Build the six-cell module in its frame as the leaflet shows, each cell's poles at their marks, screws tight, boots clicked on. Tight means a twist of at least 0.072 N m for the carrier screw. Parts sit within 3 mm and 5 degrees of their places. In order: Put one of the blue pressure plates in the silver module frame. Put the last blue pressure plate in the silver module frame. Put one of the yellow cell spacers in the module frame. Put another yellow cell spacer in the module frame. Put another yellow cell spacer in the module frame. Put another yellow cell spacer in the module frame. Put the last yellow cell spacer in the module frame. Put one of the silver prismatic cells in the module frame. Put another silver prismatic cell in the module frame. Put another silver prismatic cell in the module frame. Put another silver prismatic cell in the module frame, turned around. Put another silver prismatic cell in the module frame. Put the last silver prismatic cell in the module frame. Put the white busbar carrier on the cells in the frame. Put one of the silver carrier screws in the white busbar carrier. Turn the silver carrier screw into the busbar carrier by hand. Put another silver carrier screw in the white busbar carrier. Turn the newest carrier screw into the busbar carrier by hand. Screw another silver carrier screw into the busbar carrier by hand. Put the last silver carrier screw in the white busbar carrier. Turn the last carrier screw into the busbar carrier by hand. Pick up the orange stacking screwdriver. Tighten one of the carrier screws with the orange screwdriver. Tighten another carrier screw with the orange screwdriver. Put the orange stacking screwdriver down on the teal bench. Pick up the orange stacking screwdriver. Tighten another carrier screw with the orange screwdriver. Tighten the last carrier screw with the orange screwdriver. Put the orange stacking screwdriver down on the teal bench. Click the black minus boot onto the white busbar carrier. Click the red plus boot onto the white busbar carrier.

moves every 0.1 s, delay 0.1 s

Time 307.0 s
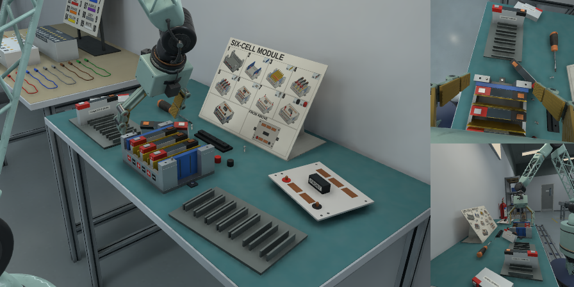C528 R449637553469588537577500564166e433474456

R463499543502499501500
R464499543
R464499543
R463498544
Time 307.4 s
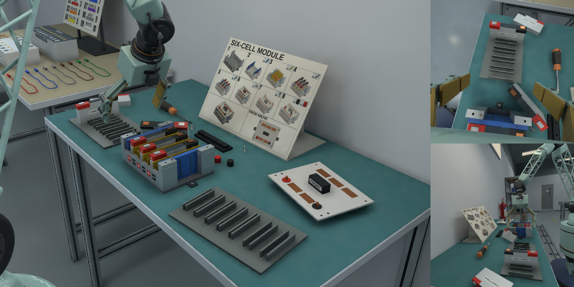C528 R433637571469588536577500564166e426478467

R463498544
R463499544
R464499543
R464499543
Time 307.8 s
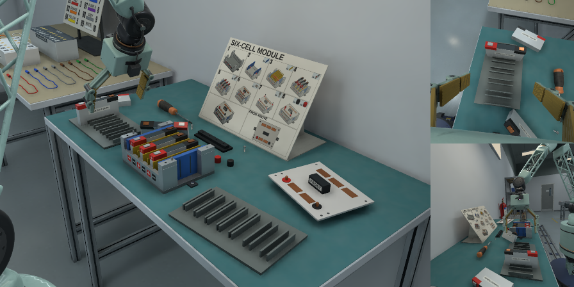C528 R418636589469588536577500564166e419482477

R464499543
R465499541
R472499534
R480499525
